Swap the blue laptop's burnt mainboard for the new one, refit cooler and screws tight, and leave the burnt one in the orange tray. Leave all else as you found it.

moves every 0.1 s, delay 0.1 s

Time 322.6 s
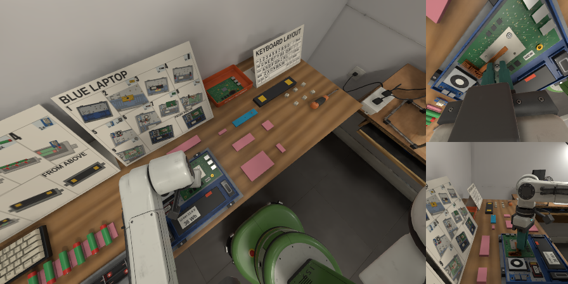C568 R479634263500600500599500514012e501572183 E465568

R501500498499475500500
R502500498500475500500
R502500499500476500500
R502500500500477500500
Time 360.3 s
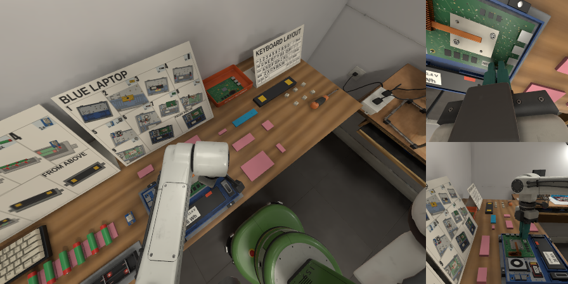C568 R499635270500600500561500579007e484556191 E465568

R500500500500558500500
R500500500499558500500
R500500500499558500500
R500500500500559500500e488479515
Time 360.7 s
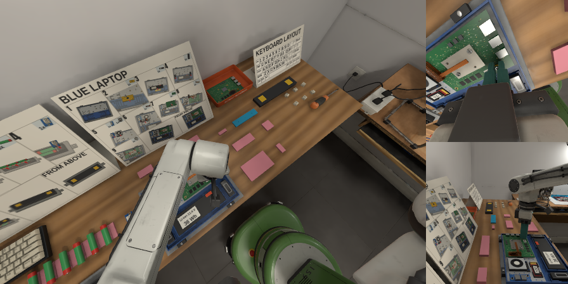C568 R499635270500600500600500508007e474541199 E465568

R500500500500559500500e496493505
R500500500500558500500e501502498
R500500500500558500500e501502499
R500500500501559500500e502502498
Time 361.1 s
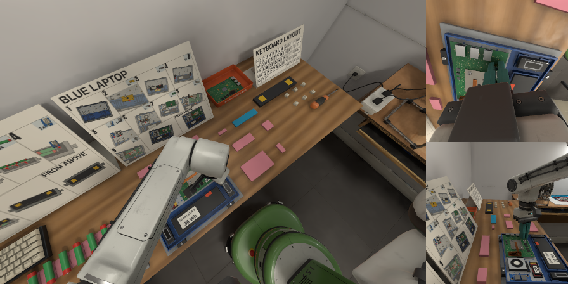C568 R500635270500600500573499431007e473540201 E465568

R500500500501559500500e500499500
R500500500500559500500e499499501
R500500500500559500500e500500501
R500500500500558500500e502504498
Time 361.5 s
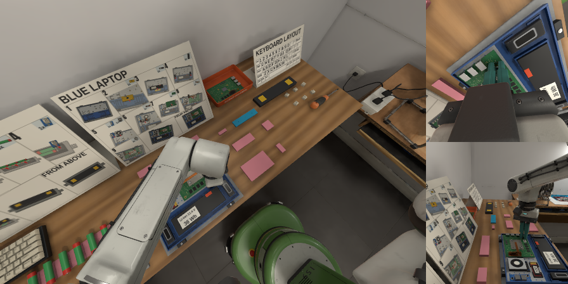C568 R500635270500600500497500400007e473539201 E465568

R500500500501558500500e501500498
R500500500501559500500e501500498
R500500500500559500500e500500501
R500500500500546500500e500501501
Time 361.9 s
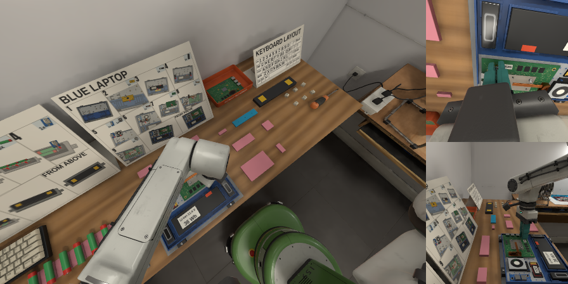C568 R500635270500600500424500435007e473540200 E465568

R500500500500524500500
hold
hold
hold
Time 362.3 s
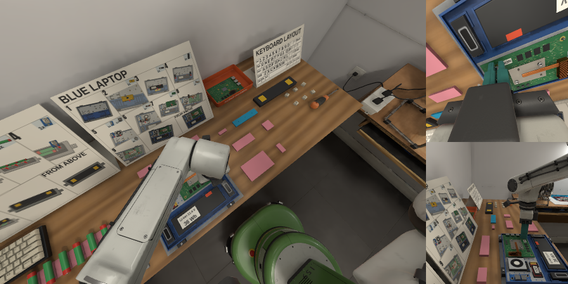C568 R500634270500600500408500462007e473539201 E465568

R500500500500500500515
R500500500500500500505
hold
hold
hold
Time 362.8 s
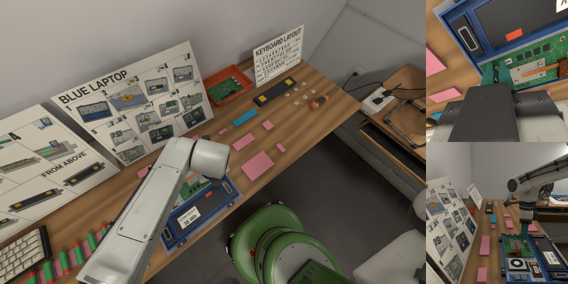C568 R499635270500600500408500462012e473539201 E465568

hold
R500499500500494500500
R500498500500483500500
R500498500500475500500
R500498500500471500500e511518488
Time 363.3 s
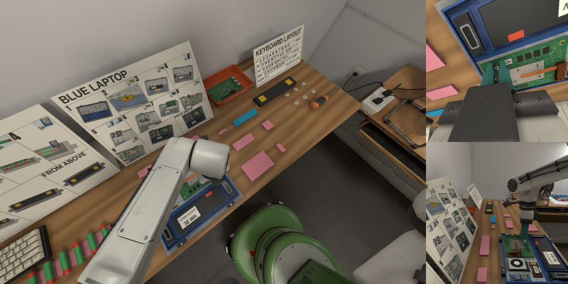C568 R499634270500600500414500448012e475542198 E465568

R500498501500464500500
R501499500500453500500
R500500500500445501500e522534484
R500500500500442501500
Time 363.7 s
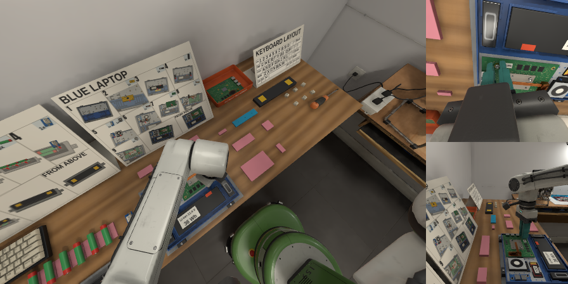C568 R500634270500600500457500410012e482553192 E465568

R500500500500442500500
R501500500500442500500
R501500500500441500500e529538493
R500500500500441500500
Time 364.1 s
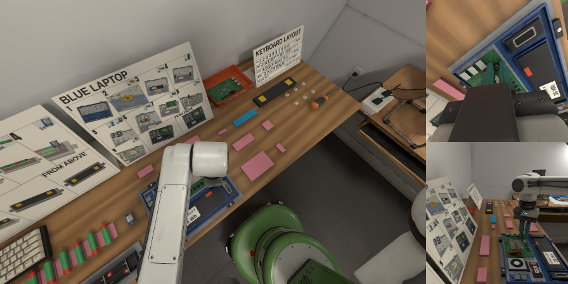C568 R500634270500600500538500407012e493568188 E465568

R500500500500442500500e533539499
R500500500499442500500
R500500500499442500500
R500500500500441500500e526525505
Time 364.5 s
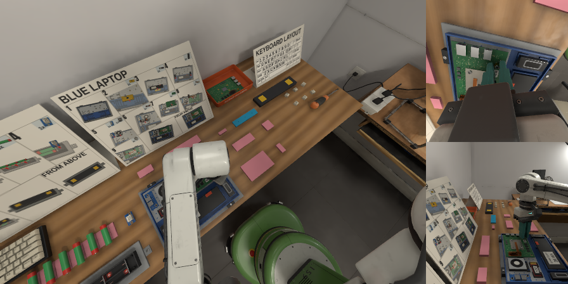C568 R500634270500600500594500466012e507583188 E465568

R501500500500441500500e515514503
R500499500500442500500e505504502
R500499500499442500500e500501501
R500500500499441500500e500501501
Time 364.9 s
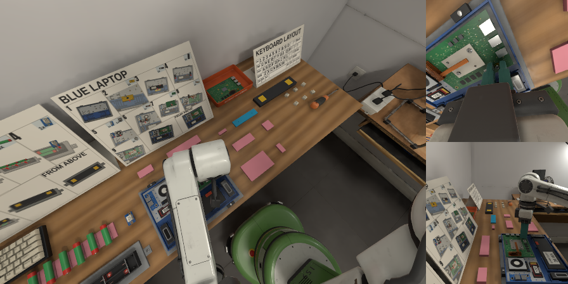C568 R500634270500600500588500547012e511587188 E465568

R500500500500441500500e500501501
R500500500500442500500e501501500
R500500500500442500500e501500500
R500500500500441500500e501501500
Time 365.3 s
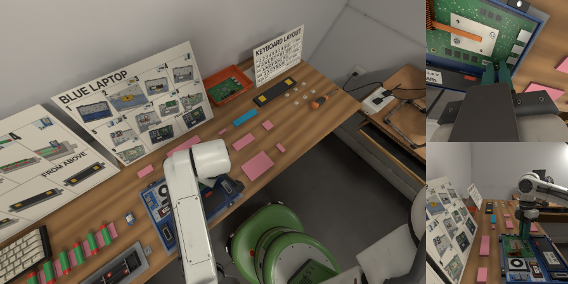C568 R500634270500600500524500597012e511587189 E465568

R500500500500441500500e501501500
R500499500500441500500e501501500
R500500500500447500500e500499500
R500501500500458500500e494494498
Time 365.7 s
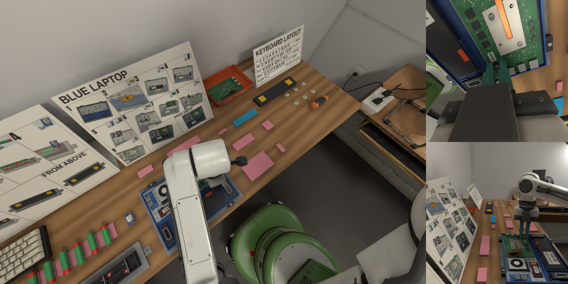C568 R499634270500600500444500583012e511587189 E465568

R500502500500467500500e495495498
R500502500500471500500
R501501500500478500500
R500500500500489500500
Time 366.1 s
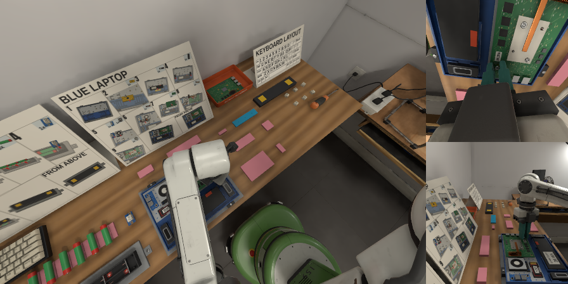C568 R499635270500600500412500548012e513589189 E465568

R500500500
hold
hold
R500500500500500501488
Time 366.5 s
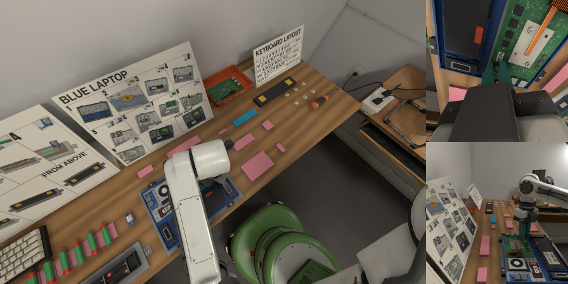C568 R500635270500600500410500543012e513589189 E465568

hold
R500499500500500500500
hold
R500500500
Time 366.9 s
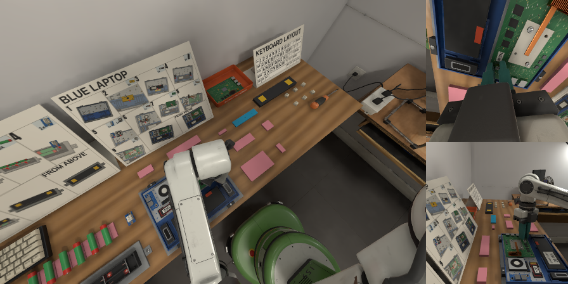C568 R500635270500600500410500543008e513589189 E465568

hold
R500500500500504500500
R500500500500523500500
R500500500500544500500e469471493
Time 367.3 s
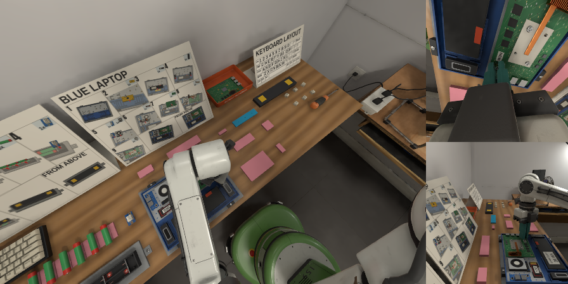C568 R499635270500600500416500554007e511587189 E465568

R500500500500556500500
R500500500500558500500
R500500500500559500500
R500500500500559500500
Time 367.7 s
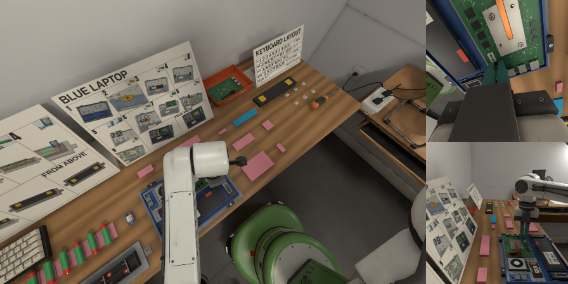C568 R500635270500600500482500598007e496572187 E465568

R500500500500558500500e468461508
R500500500500558501500
R500500500500558501500
R500500500500558500500
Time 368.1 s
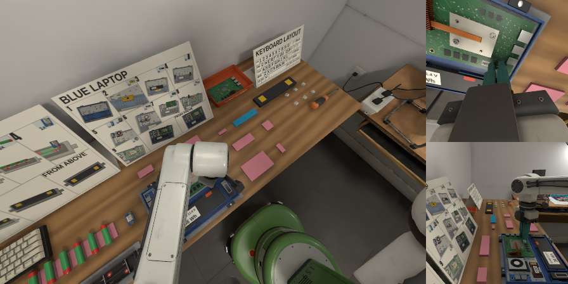C568 R500635270500600500560500580007e484557191 E465568

R500500500499558500500
R500500500500559500500
R500500500500559500500e478464522
R500500500500558500500e485475518
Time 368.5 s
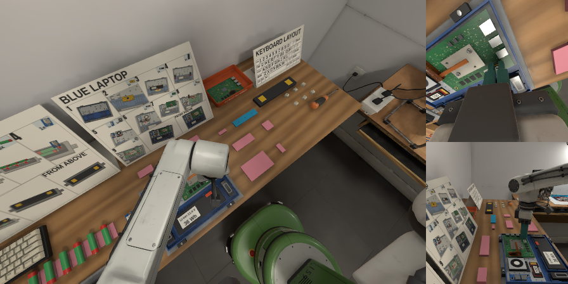C568 R499635270500600500600500508007e475542198 E465568

R500500500500558501500e494490507
R500500500500558500500e499499502
R500500500500558500500e501502499
R500500500500558500500e500500501
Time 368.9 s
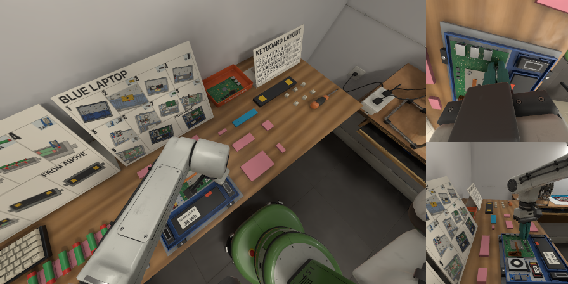C568 R499635270500600500574500432007e473539200 E465568

R500500500500559500500e500500500
R500500500500559500500e500500500
R500500500500559500500e502504498
R500500500500559500500e500500500
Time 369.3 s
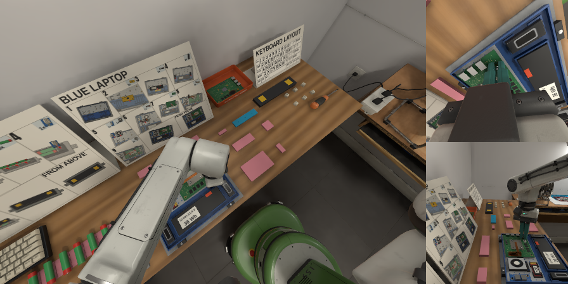C568 R499635270500600500499500400007e473540200 E465568

R500500500500559500500e500500500
R500500500500559500500e500500500
R501500500500559500500e500501499
R501500500500555500500e499499501
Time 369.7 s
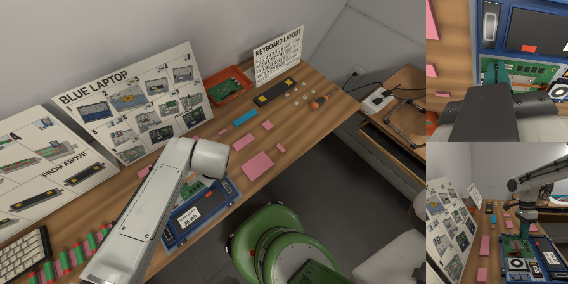C568 R500635270500600500425500434008e473540200 E465568

R500500500500536500500
hold
hold
hold
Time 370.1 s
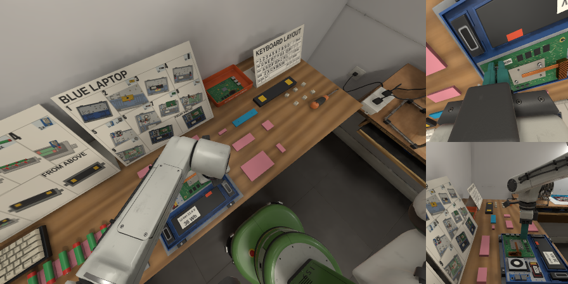C568 R499635270500600500408500460007e473539201 E465568

R500500500500500500514
R500500500500500500506
hold
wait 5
R500492500500493500540
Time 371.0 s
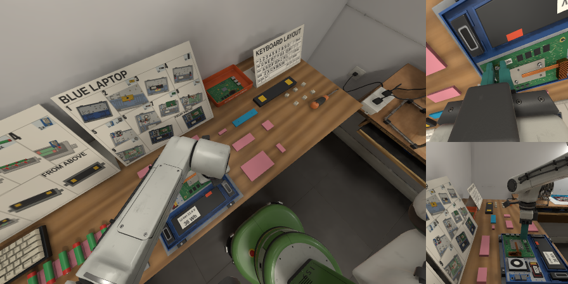C568 R499635270500600500408500460013e473539201 E465568

R498484501500484500540e505501489
R496479501500471500540e508504485
R493479501500460500540
R490480502500455500535
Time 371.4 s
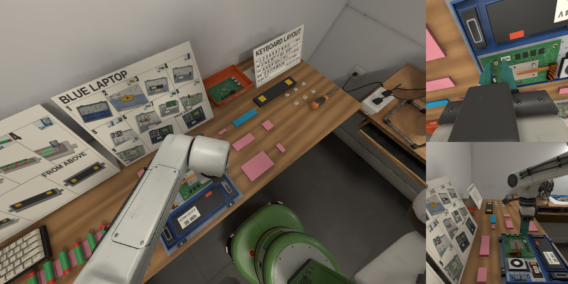C568 R498628270500600500424500435029e476540196 E465568

R487481503500454500500
R484483503500454500500
R482485503500454500500
R483486503500457500500
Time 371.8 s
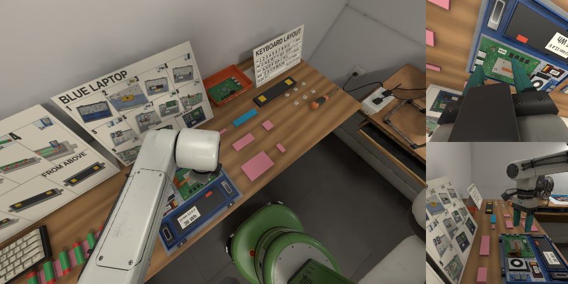C568 R492621271500600500480500402060e479543192 E465568

R484487503500463500500
R487490503500477501500
R490493502
R495496501500499500500
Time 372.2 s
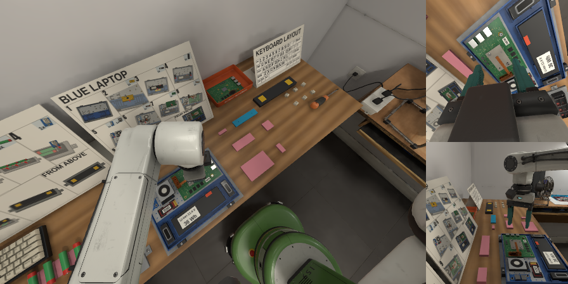C568 R486616273500600500523500403060e480545191 E465568

R498498500
hold
hold
hold
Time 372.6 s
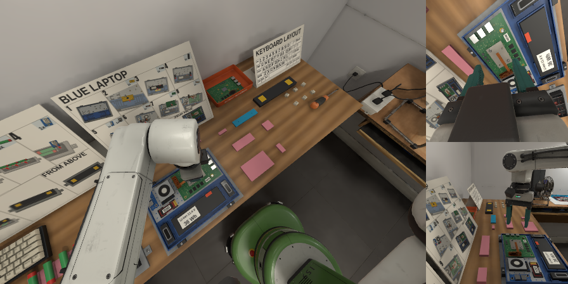C568 R485615273500600500523500403060e480544191 E465568

hold
hold
hold
hold
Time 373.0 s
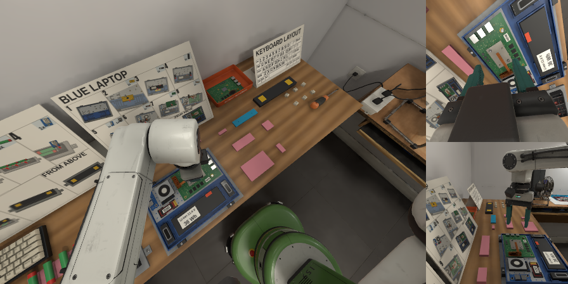C568 R485615273500600500523500403060e480544191 E465568

hold
hold
